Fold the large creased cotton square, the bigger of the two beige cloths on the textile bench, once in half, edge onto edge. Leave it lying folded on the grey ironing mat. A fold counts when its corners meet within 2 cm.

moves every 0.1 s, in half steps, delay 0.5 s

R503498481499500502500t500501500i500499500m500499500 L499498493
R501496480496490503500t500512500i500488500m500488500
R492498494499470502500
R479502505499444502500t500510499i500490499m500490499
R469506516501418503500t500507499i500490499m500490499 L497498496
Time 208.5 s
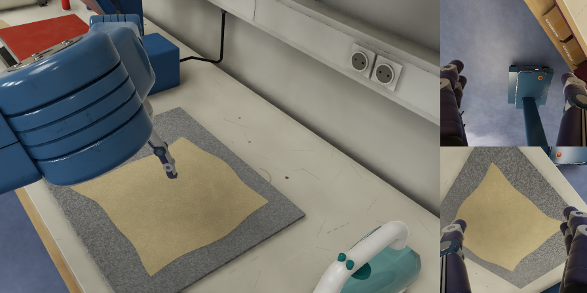C538 R467628398503600497401503510126t500425646i512574647m488574647e473547317 L306628474500600500599500489126t500575645i512426647m488426647e297535396

R464510522503404504500t500506500i500489500m500489500
R463514524503402504500t500506500i500488500m500488500
R465520525503402504500t500506500i500488500m500488500
R465526525503402504500t500507500i500495500m500495500
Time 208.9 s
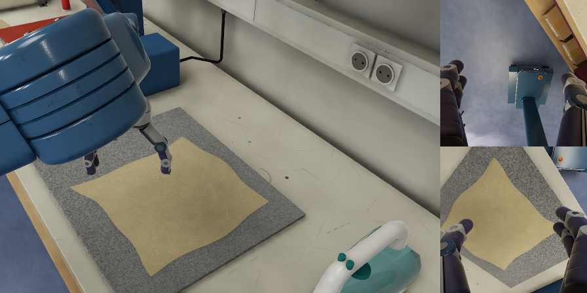C538 R466628399503600496400502496109t500436646i512562647m488562647e472544319 L306627474500600500599500489126t500575645i512426647m488426647e297535396

R466532527503400504500t500508500i500495500m500495500
R465536529501400503500t500509500i500496500m500496500
R463540528500402504500t500499500i500499500m500499500
R462546530502402505500t500507500i500491500m500491500
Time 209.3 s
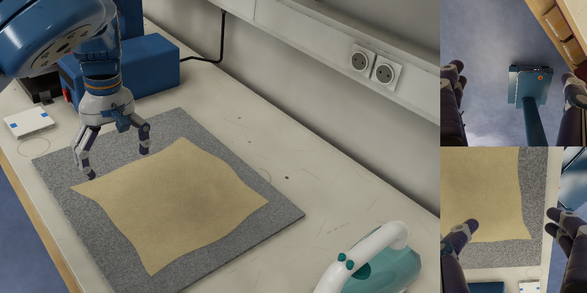C538 R458631407503600499425501433089t500443646i512550647m488550647e462532330 L306627475500600500599500489126t500575645i512426647m488426647e297535396

R464554531502400505500t500503500i500499500m500499500
R465558529501402503500t500504500
R468554526501412503500t500505500i500498500m500498500
R476544521501434503500t500502500i500501500m500501500
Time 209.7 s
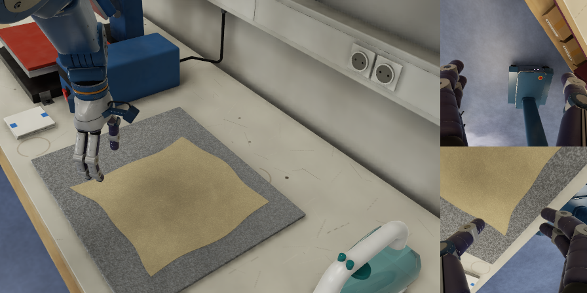C538 R449639414502600500488500401073t500453646i512543647m488543647e451526345 L306627474500600500599500489126t500575645i512426647m488426647e297535396

R486528511502458501500
R496512500502482501500t500499500
hold
hold
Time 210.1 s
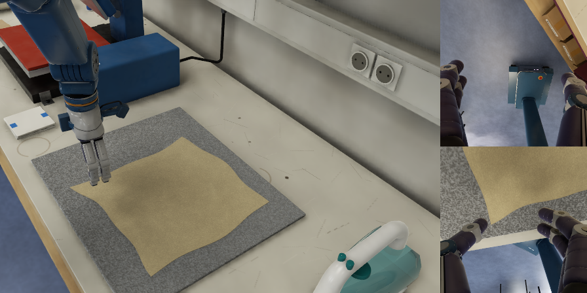C538 R440650421499600499556500417068t500456646i512541647m488541647e439528362 L306627474500600500599500489126t500575645i512426647m488426647e297535396

R504496493
hold
hold
R505496491
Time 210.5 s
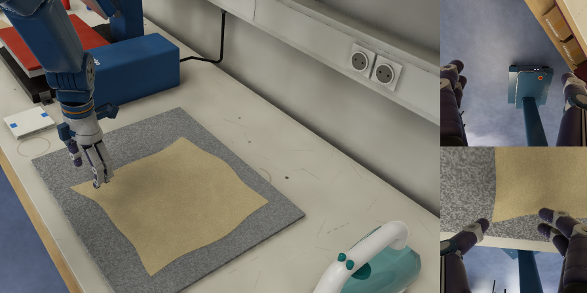C538 R436656424498600499575501434066t500458646i512541647m488541647e434532369 L306627475500600500599500488126t500575645i512426647m488426647e297535396

R505494489
hold
hold
hold
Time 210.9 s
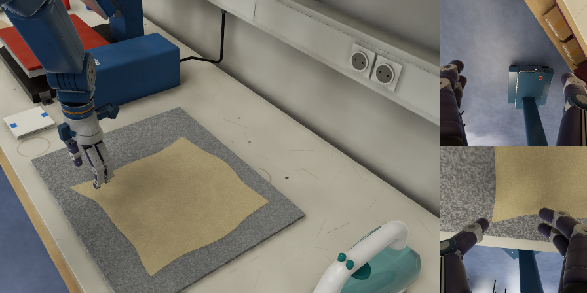C538 R436656424498600499575501434067t500457646i512541647m488541647e434532369 L306627475500600500599500489126t500575645i512426647m488426647e297535396

R504520497499500497500
R504542500
R504546502499500497500
R503538499499500497500
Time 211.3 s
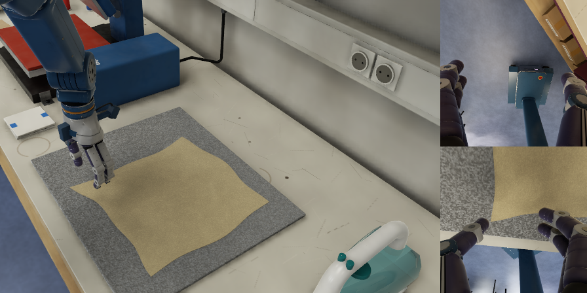C538 R437655424498600499575501434067t500457646i512541647m488541647e435532368 L306627474500600500599500489126t500575645i512426647m488426647e297535396

R502528496499500497500
R502522496
R502512496
R503502495501500498500
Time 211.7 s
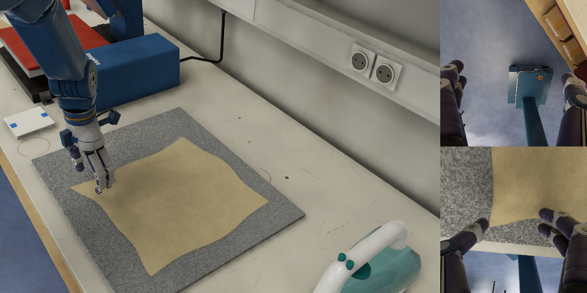C538 R437661424499600499575500434067t500457646i512541647m488541647e434535371 L306627474500600500599500489126t500575645i512426647m488426647e297535396

hold
hold
hold
R504500493
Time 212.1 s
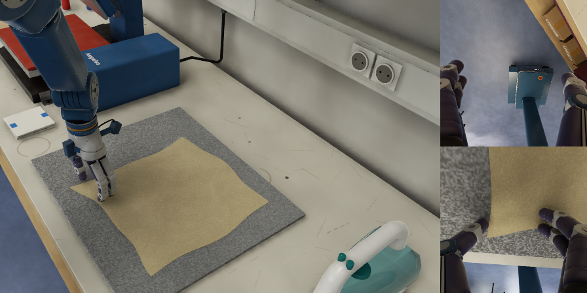C538 R437667425500600498575499434067t500457646i512541647m488541647e432540376 L306627474500600500599500489126t500575645i512426647m488426647e297535396

R504504493
R503506495
R503506495
hold
Rt500499500
hold
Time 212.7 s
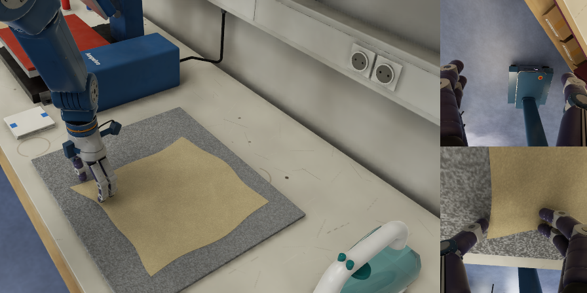C538 R437668425500600498576499434067t500457646i512541647m488541647e432540376 L306627474500600500599500489126t500575645i512426647m488426647e297535396

hold
Rt500505500i500495500m500495500
hold
hold
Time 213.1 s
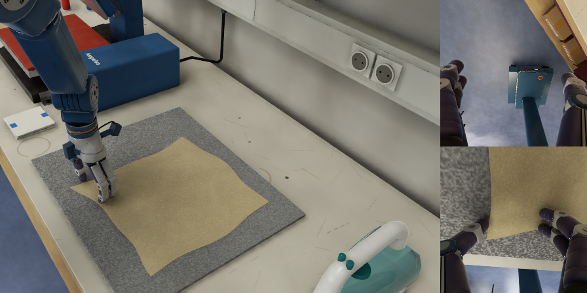C538 R437668425500600499575499434067t500458645i512542647m488542646e432541377 L306627474500600500599500489126t500575645i512426647m488426647e297535396

Rt500505500i500495500m500495500
Rt500505500i500495500m500495500
Rt500501500i500499500m500499500
Rt500514498i500489499m500489499
Rt500528493i500479496m500479496
Rt500537487i500470493m500471493
Rt500531487i500471492m500472492
R501502494t500521491i500477493m500478493
R501502494t500511497i500484496m500485496
R502502492t500511497i500486496m500486497
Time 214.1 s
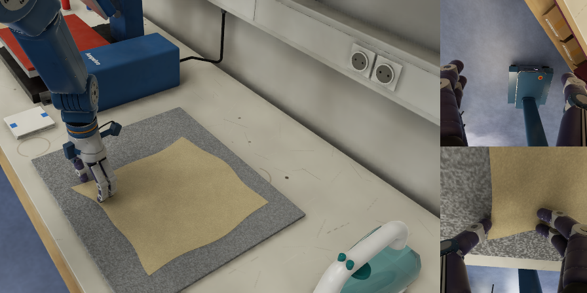C538 R437668425500600499576499435053t500466645i512536646m488536646e432541377 L306627474500600500599500489126t500575645i512426647m488426647e297535396

R502504492t500512496i500485495m500486496
R504508493t500514494i500483494m500484494
R504508493t500515493i500482493m500483493
R504506493t500516492
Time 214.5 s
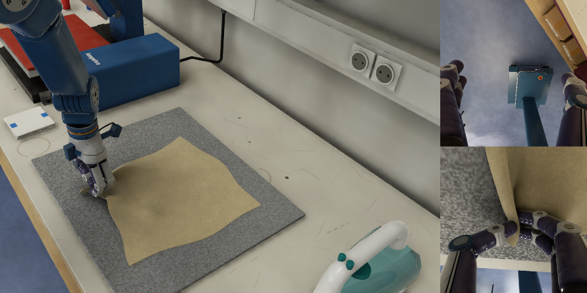C538 R437669425500600498576499434000t500497635i512511641m488510640e432541377 L306627475500600500599500489126t500575645i512426647m488426647e297535396

Ri500481491m500482492
Rt500517491
hold
R505506491i500480491
Rm500481491
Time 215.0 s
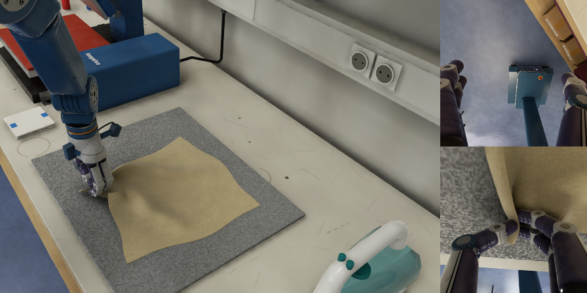C538 R437669425500600499576499435000t500497638i512510643m488509643e432541377 L305627474500600500599500489126t500575645i512426647m488426647e297535396

R504506493t500517490
Ri500479490
Rt500518490m500480491
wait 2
R505506491m500480490
Rt500519489i500478489
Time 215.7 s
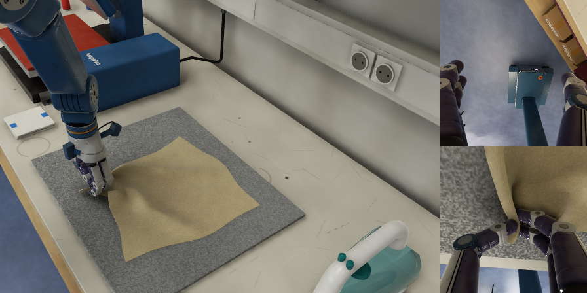C538 R437668426500600499576499434000t500497639i512510644m488509644e432541377 L305627474500600500599500489126t500575645i512426647m488426647e297535396

hold
R502506492
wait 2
R505506491
hold
R510486489
R527466482499502502500
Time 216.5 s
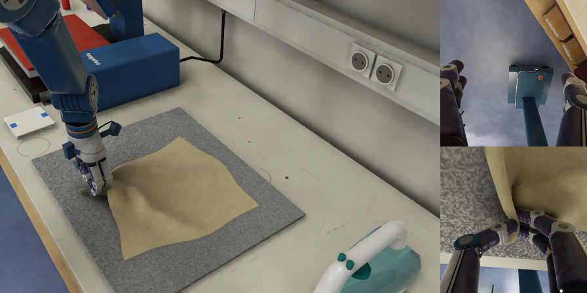C538 R437668426500600499576499434000t500497639i512510645m488509644e432541377 L306627474500600500599500489126t500575645i512426647m488426647e297535396

R545450478m500479489
R551446479502502501500t500519488
R557448486502504501500i500477488
R562456494
R567466496498506499500
R572472496t500520488
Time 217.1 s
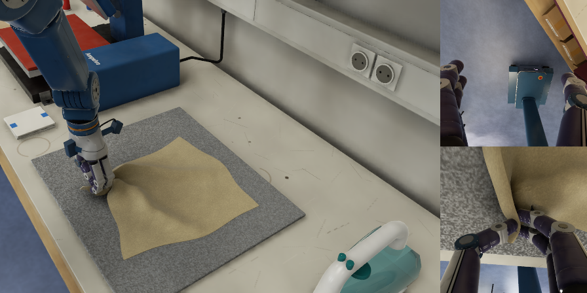C538 R439665425500600499575499434000t500497640i512510645m488509645e435539374 L306628475500600500599500489126t500575645i512426647m488426647e297535396

R572480487497508496500
R571488476499514497500
R568496465499518497500m500478489
R567500458498518499500t500520487
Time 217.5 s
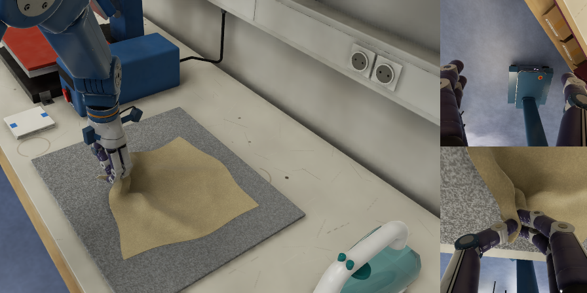C538 R450655423498600500574502433000t500497640i512510645m488509645e446536363 L306627474500600500599500489126t500575645i512426647m488426647e297535396

R551502461498514499500
R527500473
hold
hold
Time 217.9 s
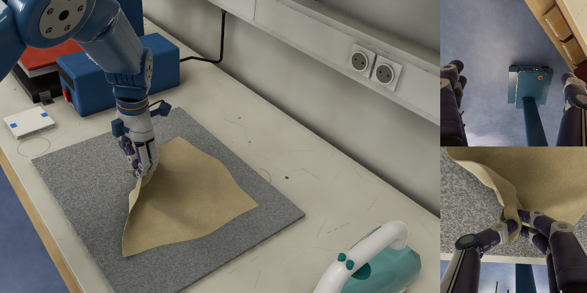C538 R464651423498600500570501429000t500498640i512510645m488509645e454539357 L306627475500600500599500489126t500575645i512426647m488426647e297535396

R499496488499502497500
hold
hold
hold
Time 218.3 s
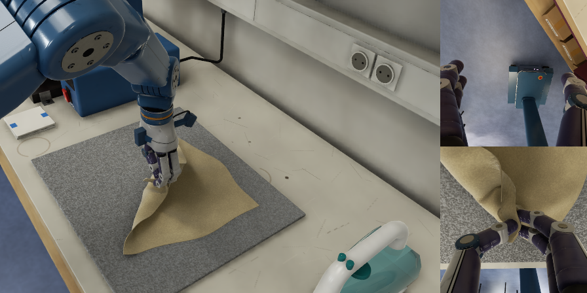C538 R474652418497600500563502423000t500497640i512510645m488509645e462543350 L306627474500600500599500489126t500575645i512426647m488426647e297535396

hold
hold
R498496490
hold
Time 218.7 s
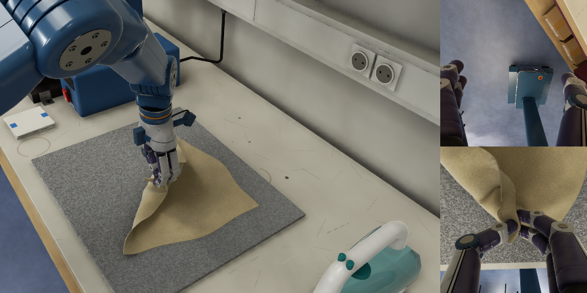C538 R474652418499600500563501422000t500497640i512510645m488509645e461542350 L306627475500600500599500489126t500575645i512426647m488426647e297535396

hold
hold
hold
hold
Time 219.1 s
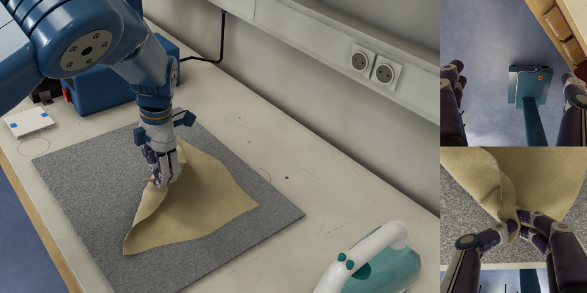C538 R474652418499600500563501422000t500497640i512510645m488509645e461542350 L306627474500600500599500489126t500575645i512426647m488426647e297535396

R502500465497504501500
R503504441496510500500
R504506428496512500500
R499506423495512502500
R489510429495512502500i500476488
R477512439493512501500
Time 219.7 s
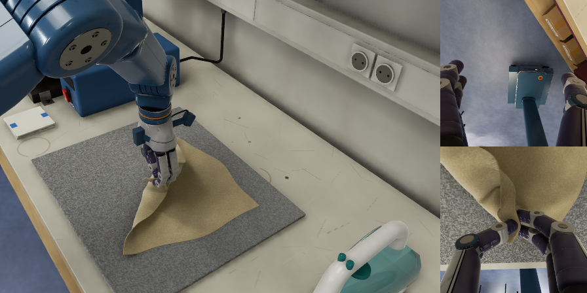C538 R474652418499600500563501422000t500497640i512510645m488509645e461542350 L306627474500600500599500489126t500575645i512426647m488426647e297535396

R468516445488512501500
R462518451487510503500m500478488
R474512464t500521487
hold
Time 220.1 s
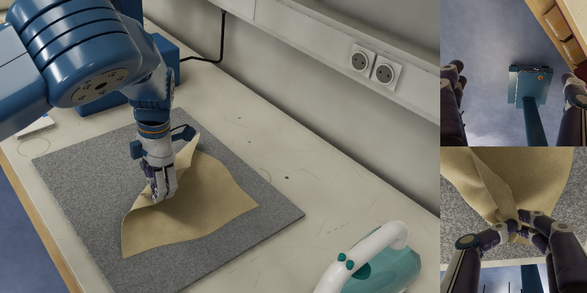C538 R474654407498600498558500418000t500497640i512510645m488509645e469546338 L306627474500600500599500489126t500575645i512426647m488426647e297535396

R502494483497502501500
Ri500476487
hold
hold
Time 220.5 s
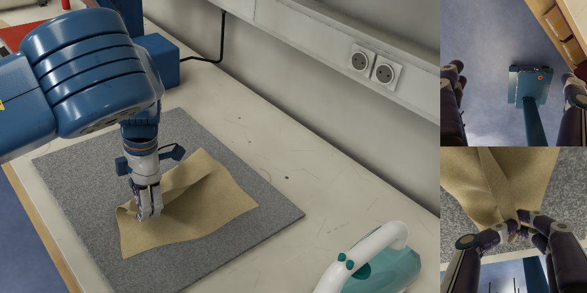C538 R467658399497600493551495414000t500497640i512510646m488509645e472549334 L306627474500600500599500489126t500575645i512426647m488426647e297535396

hold
R490506479
R480516478497500501500
R476518476
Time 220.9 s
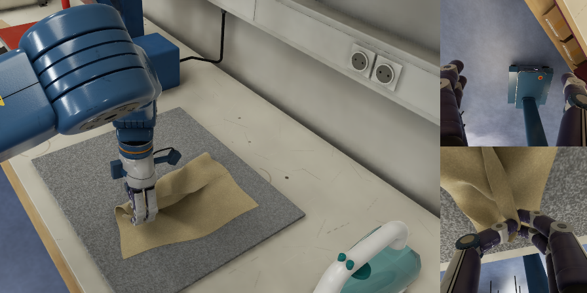C538 R466659398496600491550494414000t500497640i512510646m488509645e471549335 L306627474500600500599500489126t500575645i512426647m488426647e297535396

R478516477497500501500
R481512479
R488508480497500501500
R492504480
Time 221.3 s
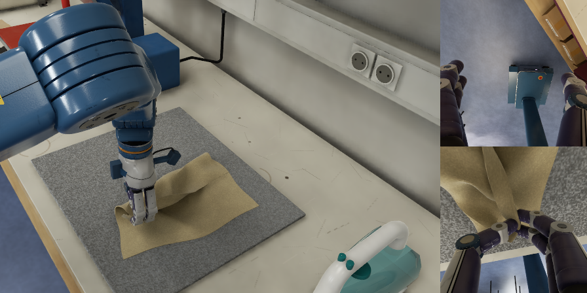C538 R465660398496600491550494414000t500497640i512510646m488509645e471549335 L306627474500600500599500489126t500575645i512426647m488426647e297535396

hold
hold
R503494486
hold
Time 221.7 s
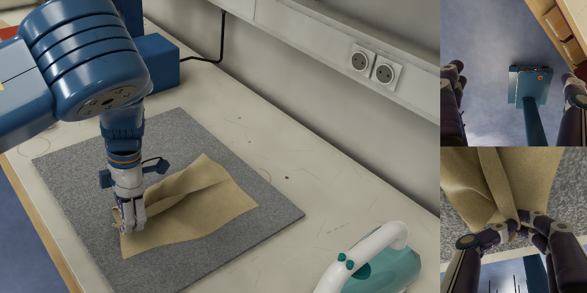C538 R461664396496599490551493414000t500497640i512510646m488509645e469548339 L306627475500600500599500489126t500575645i512426647m488426647e297535396

hold
hold
R504494484
hold
hold
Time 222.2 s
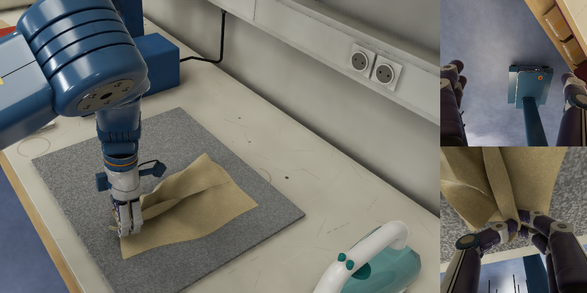C538 R459665396496599489551493414000t500497640i512510646m488509645e469548341 L306627474500600500599500489126t500575645i512426647m488426647e297535396

R503496486
hold
R499482493500500500500
R495458504504500500500
R491442518507500499500
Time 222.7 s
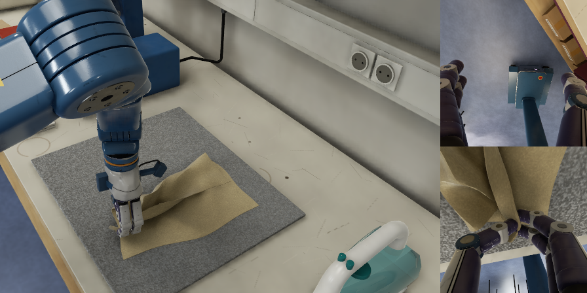C538 R460665396496599489551493414000t500497640i512510646m488509645e469548340 L306627474500600500599500489126t500575645i512426647m488426647e297535396

R488440523508498497500
R487444529508496497500
R483454536505496498500
R480460544505496498500
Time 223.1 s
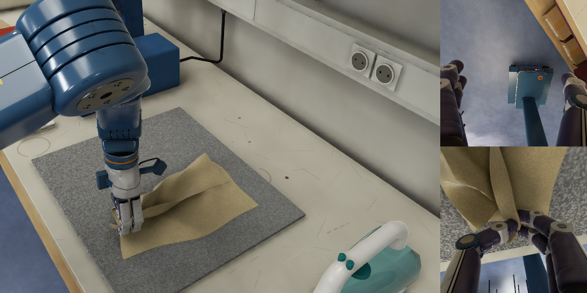C538 R460665396496599489551493414000t500497640i512510646m488509645e469548340 L306627475500600500599500489126t500575645i512426647m488426647e297535396

R476468546504496500500
R473474549506498501500
R472482551504498500500
R477488540504498500500
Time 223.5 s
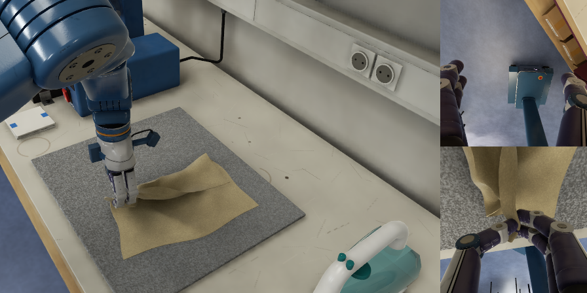C538 R456652405498600496553498415000t500497640i512510646m488509645e465540341 L306627474500600500599500489126t500575645i512426647m488426647e297535396

R488494519
hold
hold
hold
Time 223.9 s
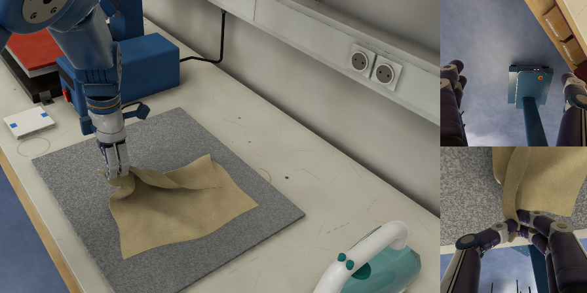C538 R451646417499600500555500416000t500497640i512510646m488509645e452531352 L306627475500600500599500489126t500575645i512426647m488426647e297535396

hold
hold
R503498490
hold
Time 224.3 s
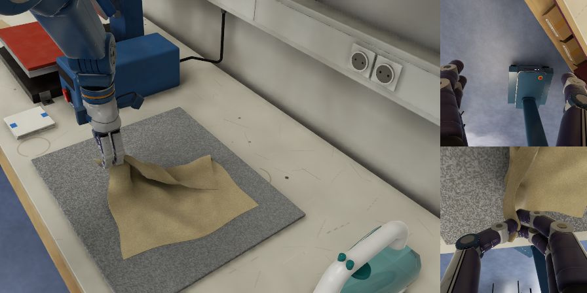C538 R448645422499600501556501417000t500498640i512510646m488509645e445530357 L306627475500600500599500488126t500575645i512426647m488426647e297535396

hold
hold
hold
R508496468498502499500
